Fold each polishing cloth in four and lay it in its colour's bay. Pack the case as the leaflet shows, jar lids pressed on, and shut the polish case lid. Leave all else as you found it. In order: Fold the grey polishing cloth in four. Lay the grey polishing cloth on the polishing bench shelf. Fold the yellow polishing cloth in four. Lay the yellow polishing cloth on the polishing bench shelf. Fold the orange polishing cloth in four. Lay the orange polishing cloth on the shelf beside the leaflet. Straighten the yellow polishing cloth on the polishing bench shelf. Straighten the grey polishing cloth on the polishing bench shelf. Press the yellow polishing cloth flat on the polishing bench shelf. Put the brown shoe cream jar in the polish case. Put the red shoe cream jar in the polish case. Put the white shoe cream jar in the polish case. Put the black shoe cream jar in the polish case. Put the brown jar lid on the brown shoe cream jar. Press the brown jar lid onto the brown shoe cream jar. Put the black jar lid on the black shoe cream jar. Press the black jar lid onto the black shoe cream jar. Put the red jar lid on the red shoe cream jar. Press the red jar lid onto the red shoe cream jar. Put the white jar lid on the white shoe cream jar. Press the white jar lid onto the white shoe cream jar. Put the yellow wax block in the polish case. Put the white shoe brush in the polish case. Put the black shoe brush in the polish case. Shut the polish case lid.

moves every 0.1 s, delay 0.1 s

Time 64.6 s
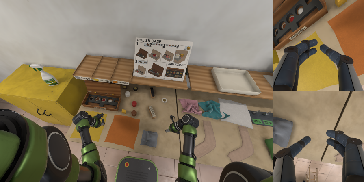C553 R572717320509597521594485529037t500472645i512527646m488527647e553657232 L425720343509582557568537436006t500512645i512489646m488489646e450657248

R528500501503494503500
hold
hold
hold
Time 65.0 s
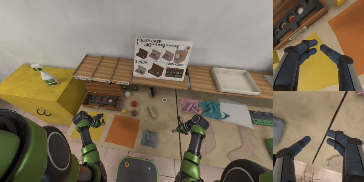C553 R581717321503597526593487535037t500472645i512527646m488527647e554657237 L425720343509582557568537436006t500512645i512489646m488489646e449657247

hold
hold
L510500496498498500500t500509500i500491500m500491500
L522500493496496499500t500510500i500490500m500490500
L536500490493494498500
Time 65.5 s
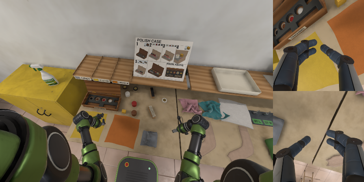C553 R581717321504597526593487535037t500472645i512527646m488527647e554657237 L427720343508583556569536437012t500515645i512486646m488486646e450657247

L545500488492493497500
L551500486491492497500
L555501485490491497500
L555501484490491497500
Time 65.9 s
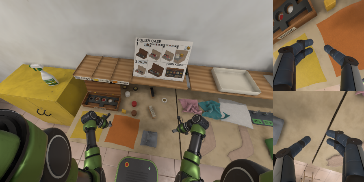C553 R581717321504597525593487535037t500472645i512527646m488527647e554657237 L439720340506587550574530439025t500522645i512479646m488479646e450657242

L555502484490491497500
L555501483490491496500
L555501483490492496500
L555501483490492496500
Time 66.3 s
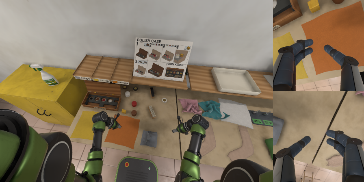C553 R581717321504597525593487535037t500472645i512527646m488527647e554657237 L459721334504592539581520445025t500522645i512479647m488479646e447656237

L555502483490491497500
L555504483491491497500
L555505483491491497500
L554506483492491497500
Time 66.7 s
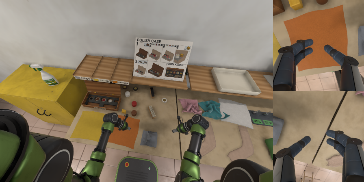C553 R581717321504597525593487535037t500472645i512527646m488527647e554657237 L476722329503596529587512452025t500522645i512479647m488479646e443656237

L554507483492491497500
L555508482492491498500
L555509482493491498500
L555509482493491498500
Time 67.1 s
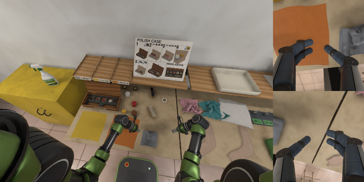C553 R581717321504597525593487535037t500472645i512527646m488527647e554657237 L492725324502598521591507459025t500522645i512479647m488479646e440656241

L554510481493490498500
L553509482493490499500
L552509482493491499500
L552510483493491499500
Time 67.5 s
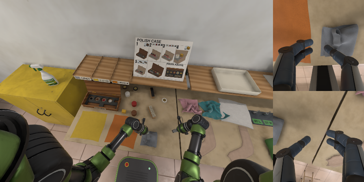C553 R581717321504597525593487535037t500472645i512527646m488527647e554657237 L511728317500599512595503470025t500522645i512479647m488479646e441657248

L551513483493491499500
L547518484494492499500
L542523486494493499500
L534531488495495499500
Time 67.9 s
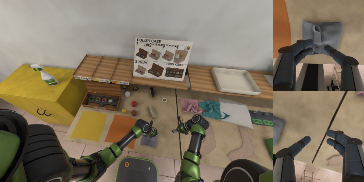C552 R579718317504597525593487535037t500472645i512527646m488527647e552659233 L525734308500600505598502479025t500522645i512479647m488479646e445659252

L527537490496496499500
L517536492497498499500
L508530495
L502519498
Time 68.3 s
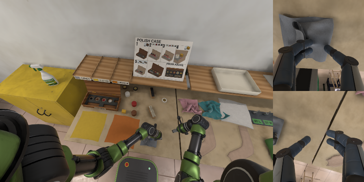C552 R579718317504597525593487535037t500472645i512527646m488527647e552659233 L534746305500600500598500483025t500522645i512479647m488479646e452658258

L499510499
Lt500497499i500503499m500502499
Lt500494498i500506498m500505498
Lt500492498m500506499
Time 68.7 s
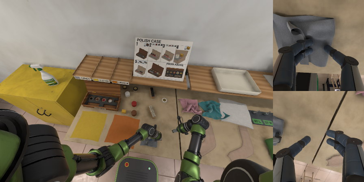C552 R579718317504597525593487535037t500472645i512527646m488527647e552659233 L534749305500600500598500483023t500521645i512480646m488480646e454658260

Li500505499
Lt500497500
Lt500500501i500501501
Lt500501501m500500501
Lt500499500i500502500m500501500
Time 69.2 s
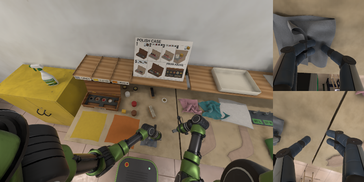C552 R579718317504597525593487535037t500472645i512527646m488527647e552659233 L534749305500600500598500483012t500514643i512485645m488485645e454658260

Lt500496499i500503499m500503500
Li500504499
Lm500503499
Lt500497499m500503499
Li500502500
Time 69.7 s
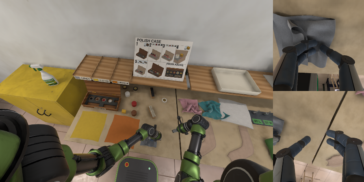C552 R579718317504597525593487535037t500472645i512527646m488527647e552659233 L534749305500600500598500483006t500512643i512489645m488488645e454658260

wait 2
Lt500499500i500501500m500501500
Li500501500
Lt500499500m500501500
Lt500499500i500501500m500501500
Lt500498500i500501500m500501500
Lm500501500
Li500501500m500502500
Li500502500
Lt500499500
Lt500498500m500502500
L499499498
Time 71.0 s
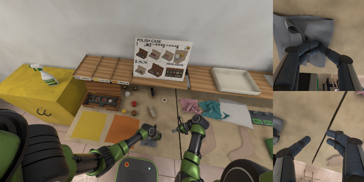C552 R579718317504597525593487535037t500472645i512527646m488527647e552659233 L534749305500600500598500483000t500508643i512493645m488492645e454658260

Li500502500m500502500
Lt500498500
Lm500503499
Lt500498499i500502499
Lt500497499m500503499
hold
L499497499
L498493499
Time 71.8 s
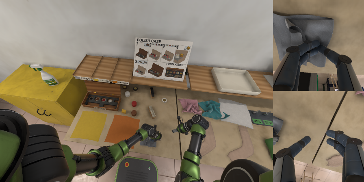C552 R579718317504597525593487535037t500472645i512527646m488527647e552659233 L534749304500600500598500483000t500506643i512495644m488493645e454658259

L497488499m500503499
L496484499i500502500
L495481499
L494480500
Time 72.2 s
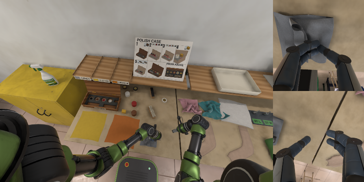C552 R579718317504597525593487535037t500472645i512527646m488527647e552659233 L533746304500600500598500483000t500505643i512495645m488494645e453658258

L493480501t500504503i500498502m500497502
L491480501t500501503i500501502m500501502
L492483501t500500502
L494486500t500501500i500500501m500499500
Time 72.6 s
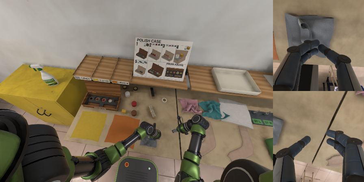C552 R579718317504597525593487535037t500472645i512527646m488527647e552659233 L531739305500600500598500483000t500507645i512494647m488493646e450658256

Lt500496498i500504498m500503499
L497495499t500492497i500506497m500505498
Lt500492497i500506497m500506498
L499499500
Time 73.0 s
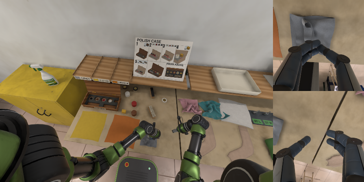C552 R579718317504597525593487535037t500472645i512527646m488527647e552659233 L530737305500600500598500483000t500505644i512496646m488495646e448658255

hold
hold
L503502498
L507504498500500501500t500501499i500499499m500499499
L511507497501500502500t500515501i500486501m500485501
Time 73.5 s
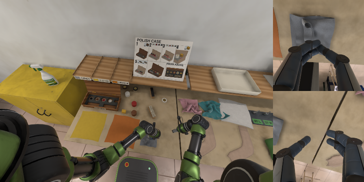C552 R579718317504597525593487535037t500472645i512527646m488527647e552659233 L530737305500600500598500483000t500504644i512496646m488496646e448658255

L514509497501500503500t500522501i500479501m500477501
L514512496501500503500t500526501i500474501m500475501
L513513497500500503500
L510514497t500510500
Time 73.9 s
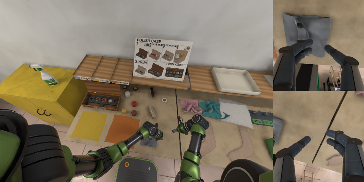C552 R579718317504597525593487535037t500472645i512527646m488527647e552659233 L535740304497600501598503483034t500527645i512476647m488474647e452658257

L507515498500500501500m500496500
L503517499
L502518499
L500516499
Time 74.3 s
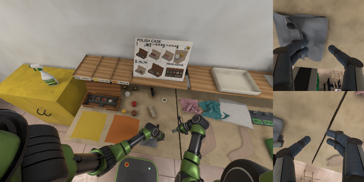C552 R579718317504597525593487535037t500472645i512527646m488527647e552659233 L537745304495600501598505483047t500533645i512468647m488469647e456657260

L500512499
L500507499
hold
L499501499
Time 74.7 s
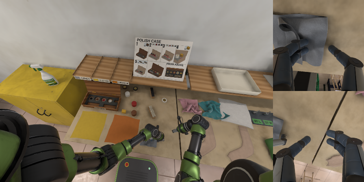C552 R579718317504597525593487535037t500472645i512527646m488527647e552659233 L537749304495600501598505483047t500532645i512468647m488469647e458657261

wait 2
L499501499500500502500t500496500i500505500m500505500
hold
L499501500501500502500i500505500m500505500
Lt500496500i500505500m500505500
